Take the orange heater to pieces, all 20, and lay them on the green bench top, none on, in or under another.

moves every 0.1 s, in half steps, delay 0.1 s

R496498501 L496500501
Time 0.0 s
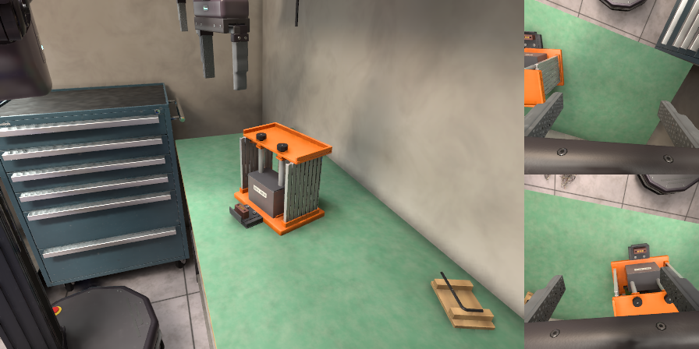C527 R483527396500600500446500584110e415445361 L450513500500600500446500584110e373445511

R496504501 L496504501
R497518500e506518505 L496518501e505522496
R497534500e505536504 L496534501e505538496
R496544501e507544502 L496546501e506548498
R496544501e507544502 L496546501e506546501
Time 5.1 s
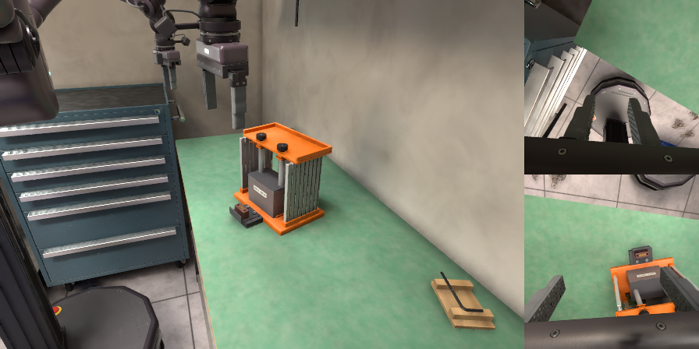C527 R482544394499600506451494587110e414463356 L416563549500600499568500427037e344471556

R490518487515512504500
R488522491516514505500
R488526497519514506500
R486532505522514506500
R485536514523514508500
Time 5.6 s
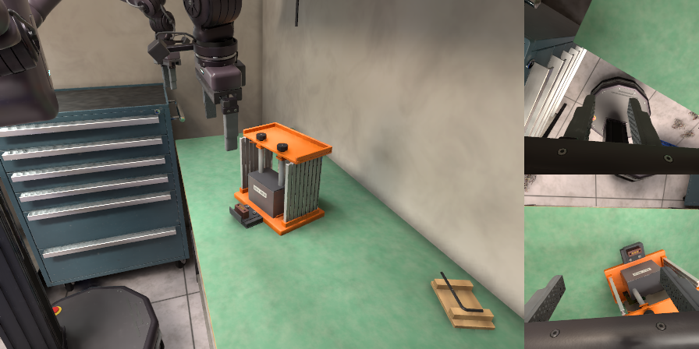C527 R480551392497597524463476590110e412473346 L416563549500600499568500427037e344471556

R483540525523510508500e508564467
R482542536524508509500e515574469
R480542550527506513500e521578477
R478542564525504514500e524576485
R477540579525500514500e532582493
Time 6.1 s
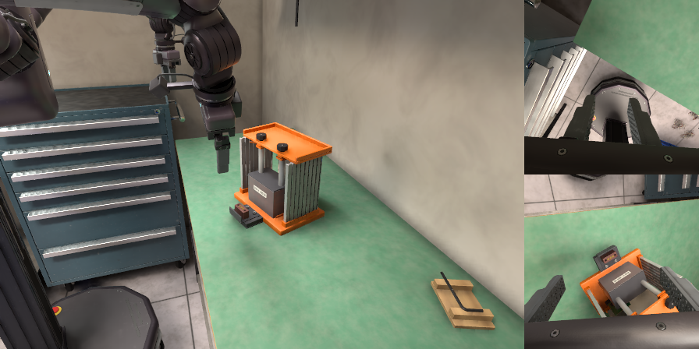C527 R476563404489588547474452584110e415492338 L416563549500600499568500427037e344472556

R473532592525496514500e539582506
R469524605524492515500e546578515
R463518615522488513500e552572524
R459508620518484511500e556566536
R454500623514480509500e560556548
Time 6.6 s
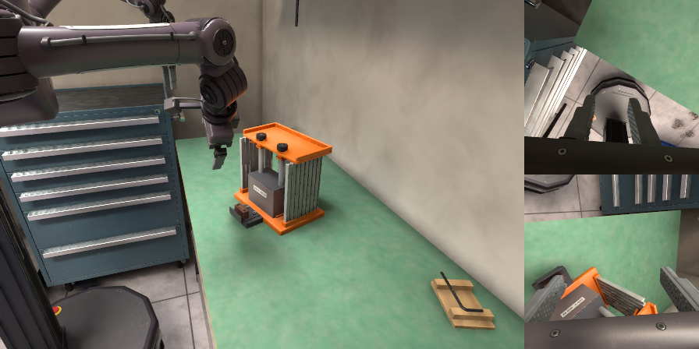C527 R468569433473573562474432569110e427512343 L416563549500600500568500427037e344471556

R447494624513476508500e563544558
R442484620508474504500e564528567
R436482612504474502500e561516572
R433478604500472497500e558500579
R430478594496472495500e557486584
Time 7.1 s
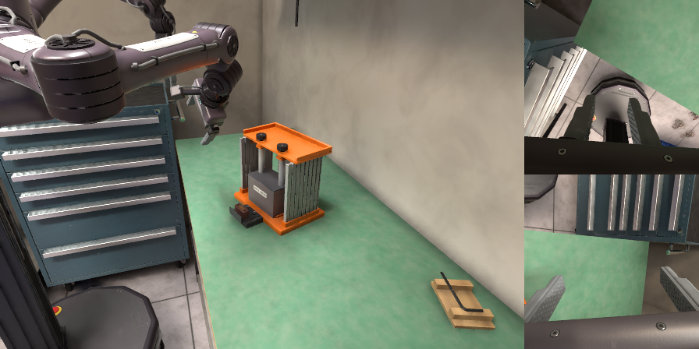C527 R453566465455569557461427557110e444518361 L416563549500600500568500427037e344471556

R434480582494472492500e551474586
R436486568490474487500e542460583
R443488554488476484500e532452583
R449492542486478481500e525446581
R457496529485480479500e514436576
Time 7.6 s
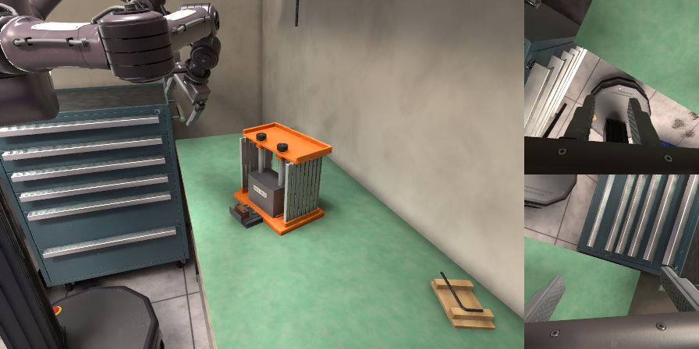C527 R437563483453580538440439552110e454507382 L416563549500600500568500427037e344471556

R465500521482482476500e508434574
R478500514482486476500e498430568
R488502507482490476500e491430562
R497502500483490473500e486434555
R504500495485492474500e480438550
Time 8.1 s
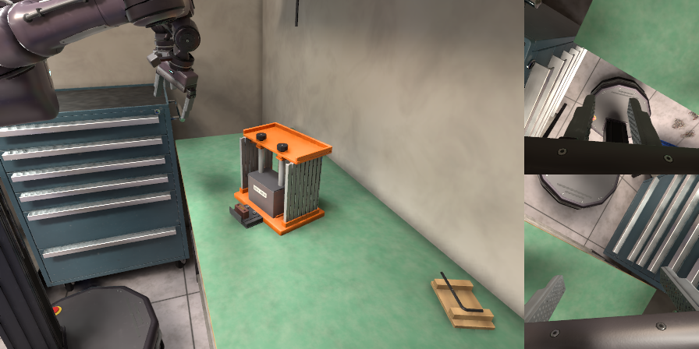C527 R432564487469594517422465551110e453488399 L416563549500600499568500427037e344471556

R510500493487496475500e476442545
R516498491487498475500e475448541
R517496490488498477500e475452536
R517496490490498480500e475458531
R517494490491500484500e478466524
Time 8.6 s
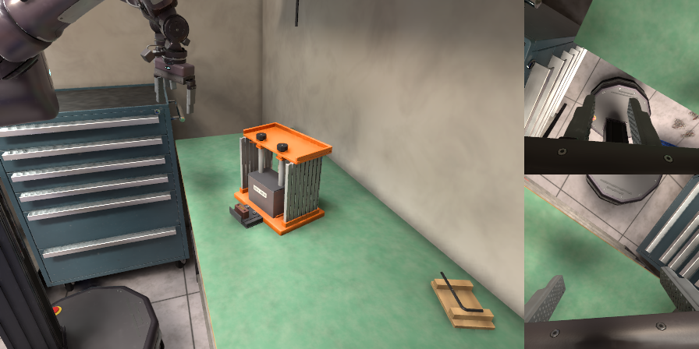C527 R436563485490599505415489552110e446474408 L416563549500600499568500427037e344471556

R517494490492500486500e480474520
R513496490494500489500e485480516
R508496494497500492500e490486513
R504496495498500494500
L498500497
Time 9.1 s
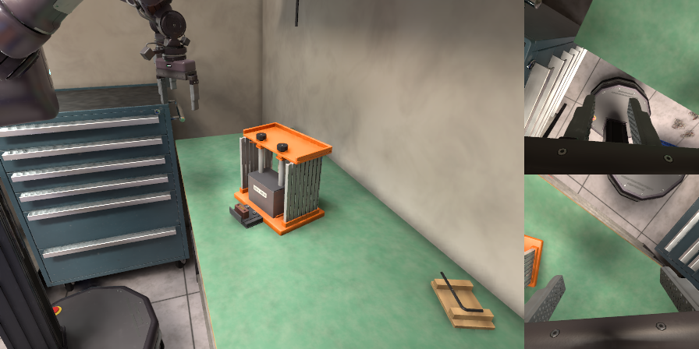C527 R440562483500600500415500552110e442468411 L416563549500600499568500427037e344471556

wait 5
R498498497
hold
R498498497
hold
hold
B502499497
B508494486
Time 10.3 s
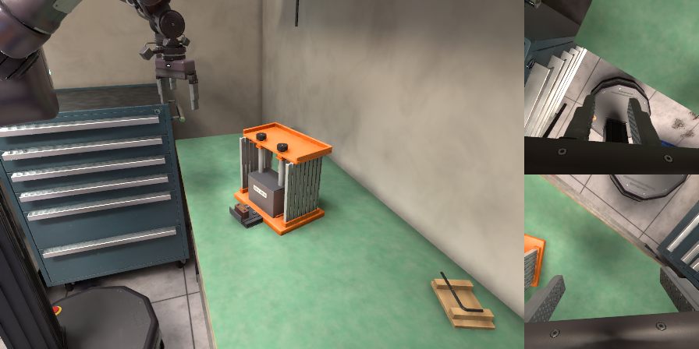C527 R440562483500600500415500552110e443468411 L417563549500600499568500426037e345471556

B516487470
B524480455
B530475443
B534471436
B536469432
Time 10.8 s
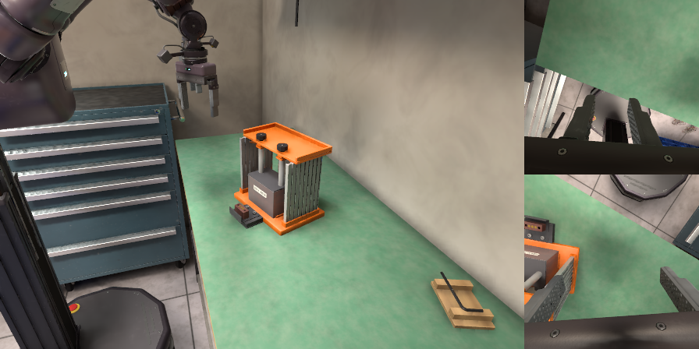C527 R464563461500600500425500567110e453468390 L453564530499600499554500416037e383471550

L492496499502500499500 B535470433
B531473439
B526477449
B520483462
B512491478
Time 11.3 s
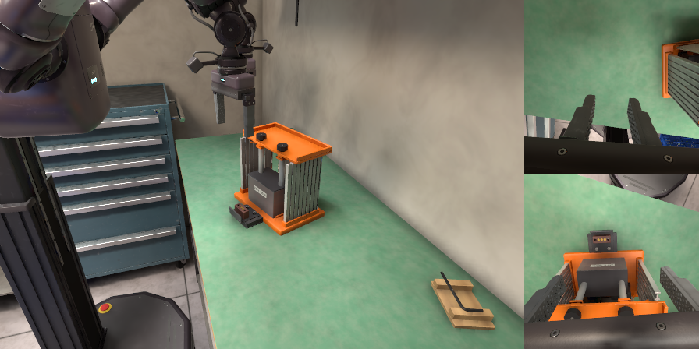C527 R486562429500600500441500581110e460468362 L490563499500600500534500406037e425471534

hold
hold
hold
hold
hold
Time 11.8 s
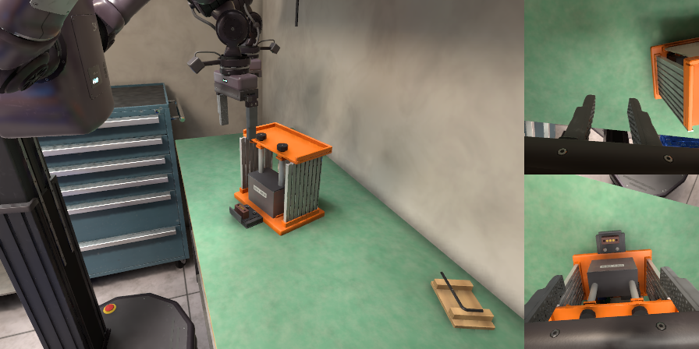C527 R485562429500600500442500581110e460468361 L490563499500600500533500406037e427471533

hold
hold
hold
hold
hold
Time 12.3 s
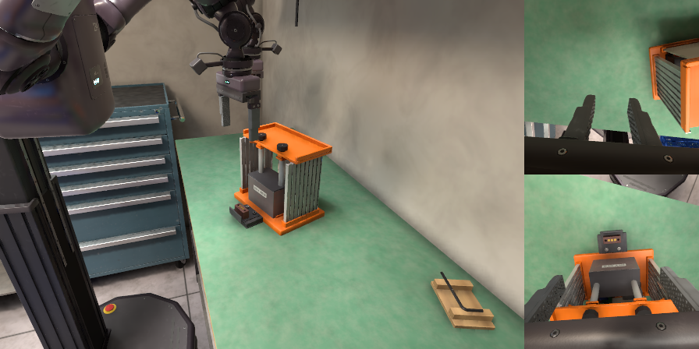C527 R486562428500600500442500582110e460468361 L491564498500600500533500406037e428471533

R500516500500500500490
R501536502
R501564502500502500500
R500588500
R497604500e533552521
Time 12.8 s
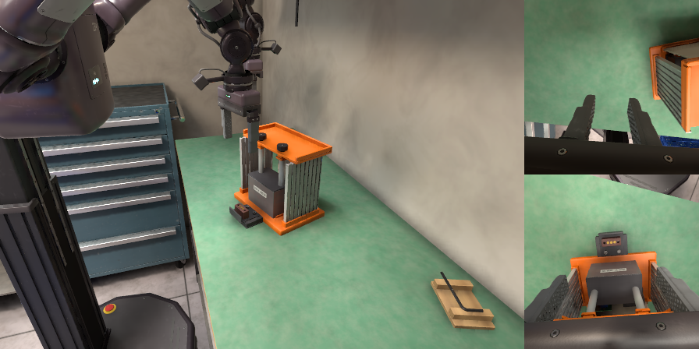C527 R487576428499600499443500582100e466475363 L491564498500600500533500406037e428471533

R497610500e537570517
R497612500e538580514
R498612497e530578517
R499612498e526590515
R499606498
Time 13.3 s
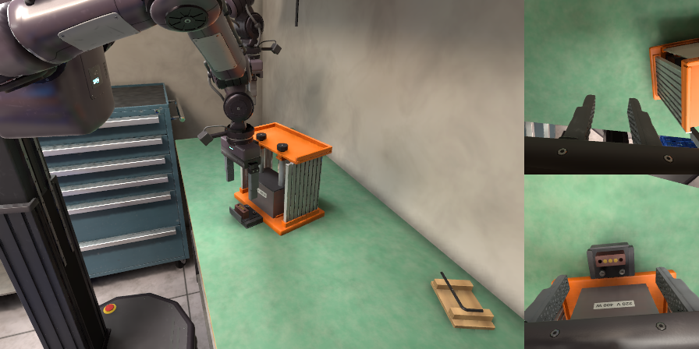C527 R487607429499600499443500582100e474496368 L491564498500600500533500406037e428471533

R497588500
R497564500e507562502
R496540498
R498524497502500499465
hold
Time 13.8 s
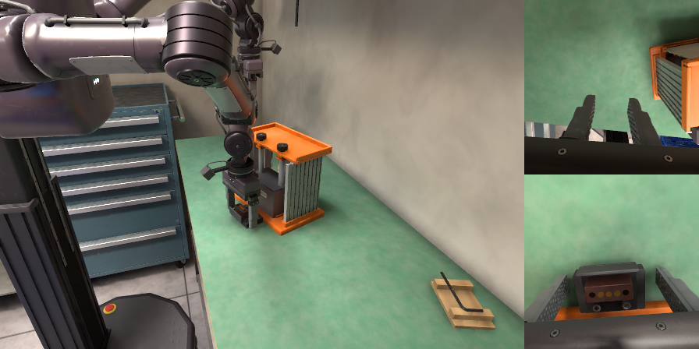C527 R487624429500600500443500582100e476510369 L491564498500600500533500406037e427471533

hold
hold
hold
hold
hold
hold
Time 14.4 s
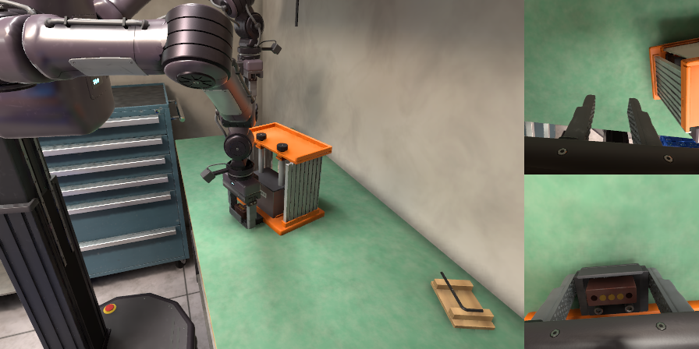C527 R487624428500600500443500582080e476510369 L491564498500600500533500406037e428471533

R490498497
R483498490e498514484
R470498480e497522470
R457498469
R455498466
R458498467
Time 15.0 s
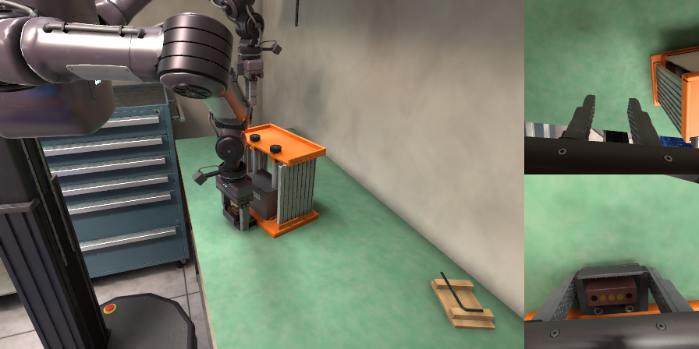C527 R480624424501600500443500582080e475512362 L491564498500600500533500406037e427471533

R467498475
R477498482498500501520
R487498490
hold
hold
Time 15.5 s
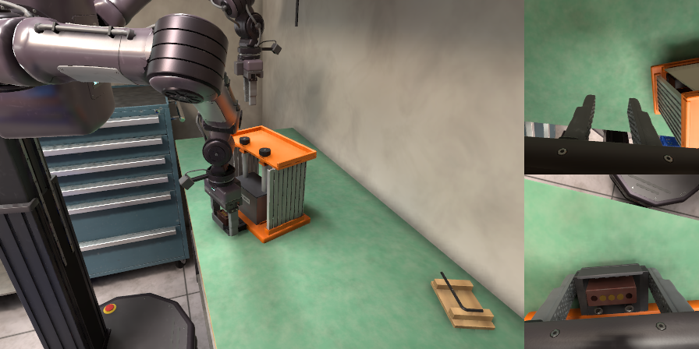C527 R476624421501600501443500582080e474513359 L491564498500600500533500406037e427471533

hold
hold
R499498498 L499500498500502500500
R500486500 L498500491500512500500
R499470498 L497498480500528500500
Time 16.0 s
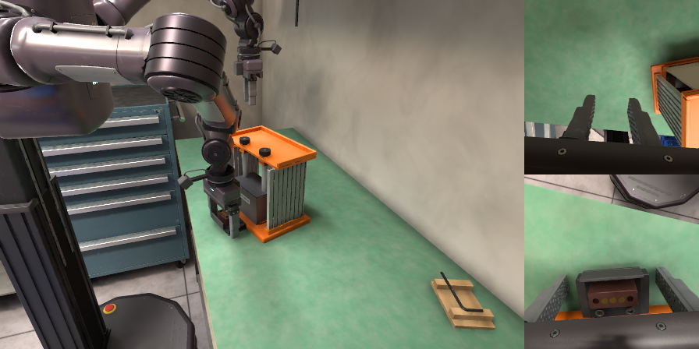C527 R476623420500600500443500582100e474512359 L491564497500600500530500404037e428471533

R498454491 L495494464500552500500
R501442482 L494494452500572500500e521500477
R507440455 L494494442500584500500
R510444430e469460428 L495496439500588500500
R513446413e458462419 L495494436500590500500
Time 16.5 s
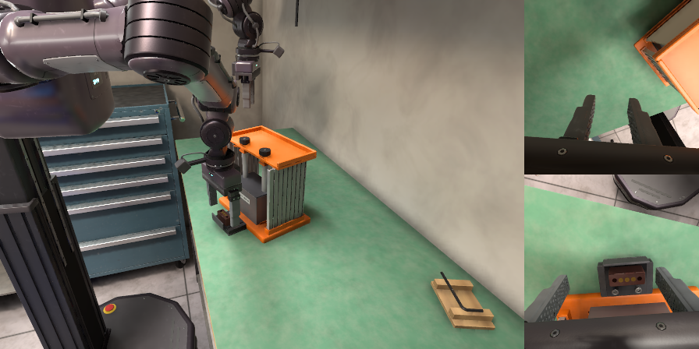C527 R477608411501600500443500582100e470503347 L490563484500600500463500407037e432469526

R512446409e449466414 L495494436500592500500
R513448416 L495496439499592498500
R511454424 L496496441499590498500
R508468447 L497496442500590500500
R505480469 L497498442498592501500
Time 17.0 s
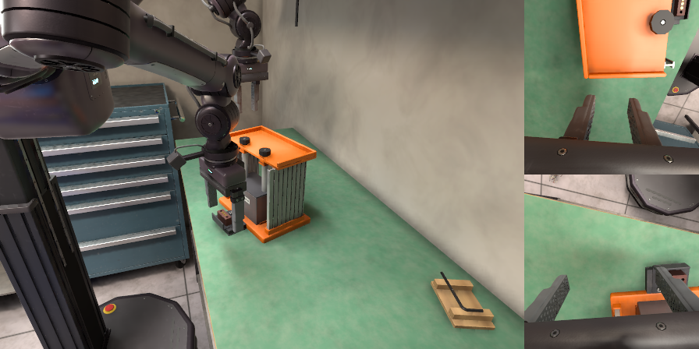C527 R481596390501600501443500582100e455497327 L490562467500600501405500469037e435463513

R502490486 L494498442498592501500
L494498442499590498500
L494498442499590498500
R497498502 L496500444500590500500e502486439
L494500448500582500500e502488442
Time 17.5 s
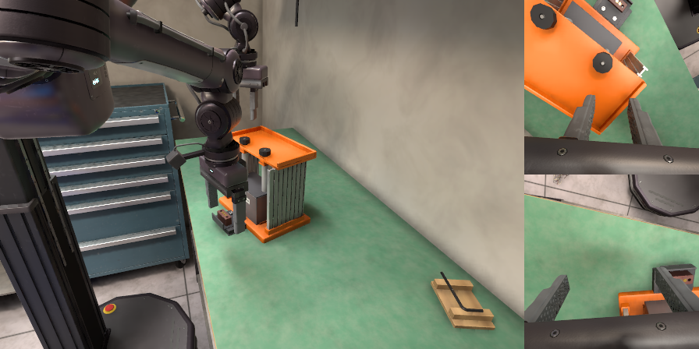C527 R481595388500600500443500582100e454497325 L489562451500600500415500553037e435459498

L494502455498572501500e503494453
L495506469498550501500
L498506484499530498500
L498504494499514498500
hold
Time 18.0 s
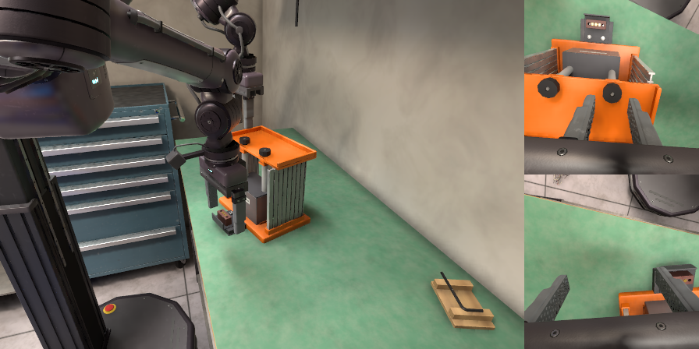C527 R481595388500600500443500582100e454497326 L488563442500600500444500583037e435458491

hold
hold
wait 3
R498496504
hold
hold
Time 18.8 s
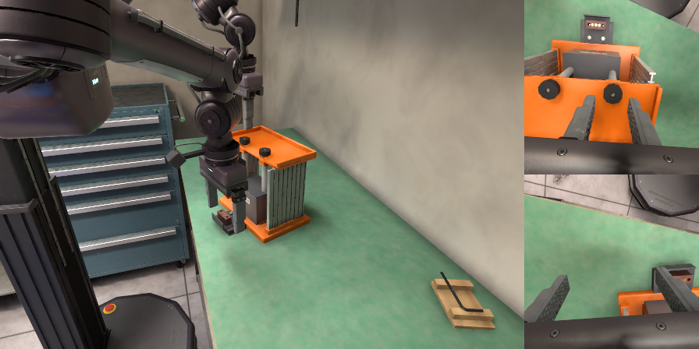C527 R481594388500600500443500582100e454497326 L488563442500600500444500583037e436458491

R498500501
hold
L498506504
L499520506
L499534506
L499544506
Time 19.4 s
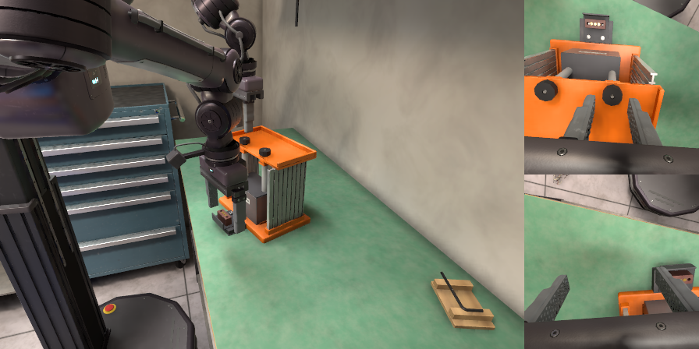C527 R481595388500600500443500582100e454497326 L489568443500600500444500583037e437460491

L499540506
L498528504
L497514502500500500484
hold
hold
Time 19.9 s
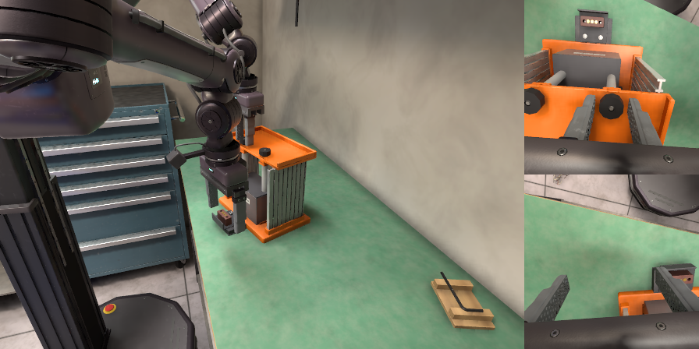C527 R481595388500600500443500582100e454497326 L489575443500600500444500583037e440463490

hold
hold
hold
L498498504500474500500
L497498502500426500500
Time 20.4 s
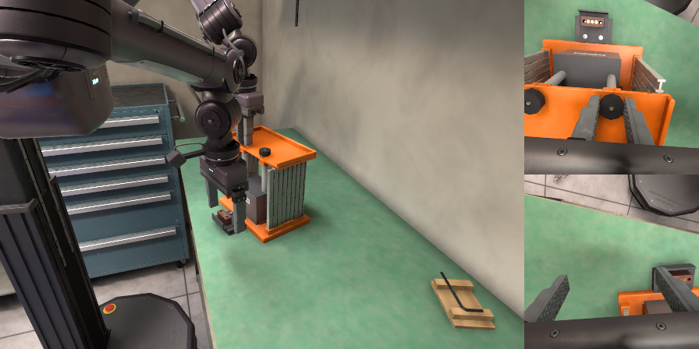C527 R481595388500600500443500582100e454497326 L489575443500600500438500578027e441464491

L497498502500392500500
L497498502500384500500
L497498502500384500500
L497498502500382500500
L497498502500382500500
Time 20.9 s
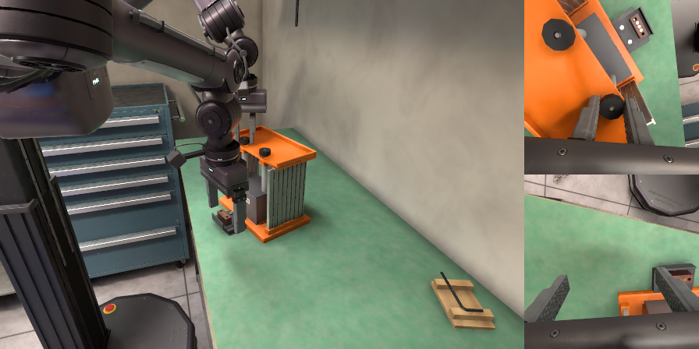C527 R481595388500600500443500582100e454497326 L489575443500600500402500483027e446472498

L497498502500384500500e515530514
L495498504500382500500
L495498504500382500500
L495498504500384500500
L495498504500384500500e512528506
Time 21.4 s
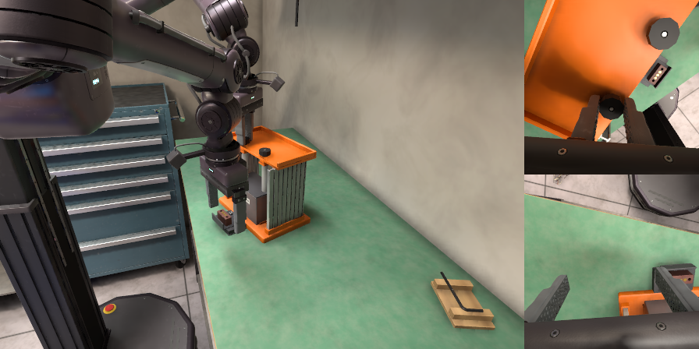C527 R481595388500600500443500582100e454497326 L489574443500600500472500404027e450480503

L495498504500382500500e507514500
L495498504500382500500e505508496
L496498501500382500500e502502493
L496498501500382500500e502504493
L496498501500384500500e501500494
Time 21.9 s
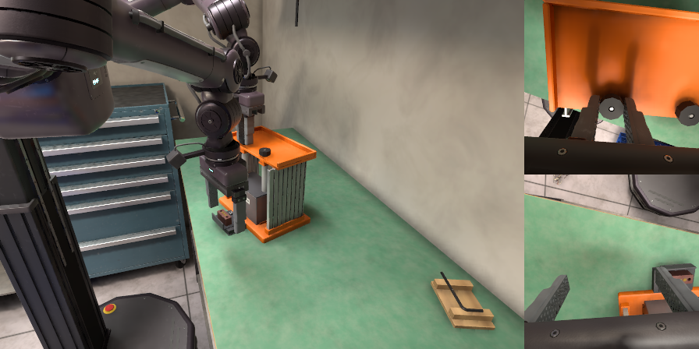C527 R481595388500600500443500582100e454497326 L489574444500600500575500434027e450482504

L496498501500384500500e501500494
L496498501500382500500e502502496
L496498501500382500500e502500493
L496498501500384500500e504504495
L497498502500382500500e502502493
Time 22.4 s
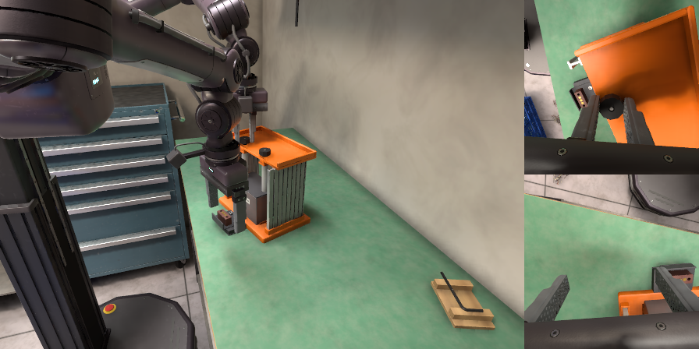C527 R481595388500600500443500582100e454497326 L489574444500600500593500538027e450482504

L497498502500382500500e502504496
L497498502500382500500e502502496
L498498501500410500510
L498498501500458500500
hold
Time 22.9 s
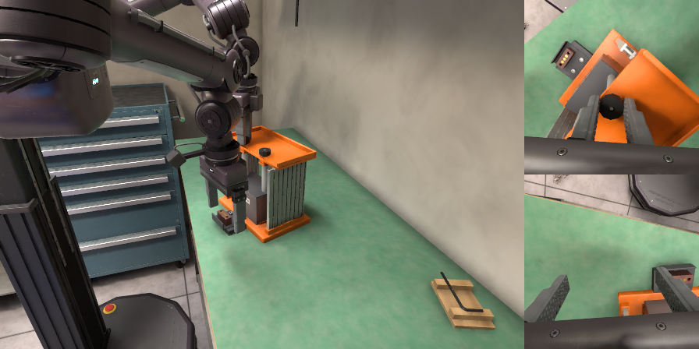C527 R481595388500600500443500582100e454497326 L489574444500600500532500595027e451483504

hold
L497500502500500500500
hold
L496500501500524500500
L496498501500570500500e493480488
L497498502500600500500
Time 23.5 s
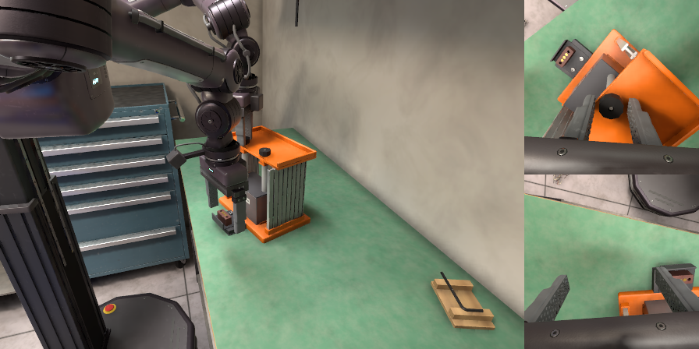C527 R481595388500600500443500582100e454497326 L489575443500600500545500589037e450481503

L497498502500608500500
L497498502500610500500e490472483
L498498501500610500500
L498498501500610500500e487472480
L497500502500610500500
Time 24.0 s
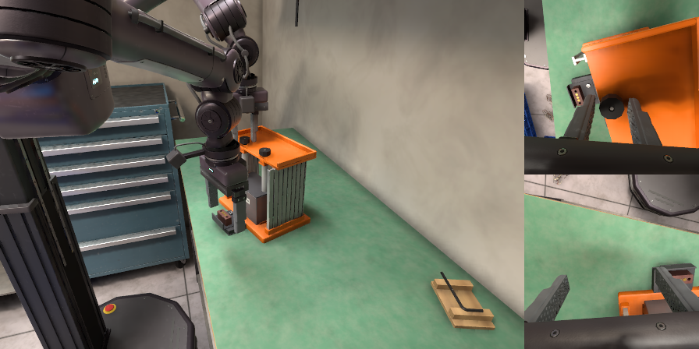C527 R481595388500600500443500582100e454497326 L489574443500600501600500507037e447473499

L497498502499610498500e486474478
L497498502497610500500
L497498502500610500500
L498498501500608500500e485476469
L498498501500608500500
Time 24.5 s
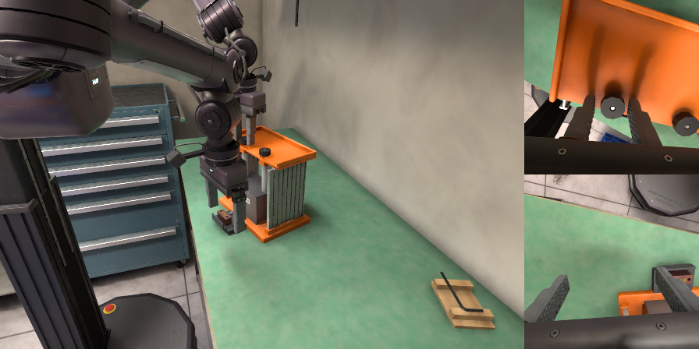C527 R481595388500600500443500582100e454497326 L489574444500600500555500417037e442466493

L498498501500610500500e495492486
L497500502500610500500e504504499
L497500502499608498500e502502499
L497498502500610500500e502502499
L497498502500610500500e503504498
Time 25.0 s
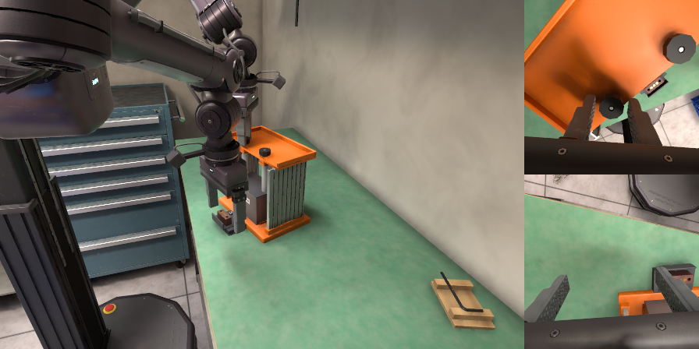C527 R481595388500600500443500582100e454497326 L489575444500600500456501410037e441464491

L498498501498610501500e504504499
L498498501500610500500e504504499
L498498501500610500500e503504498
L497500502500610500500e502502496
L497500502500608500500e502502496
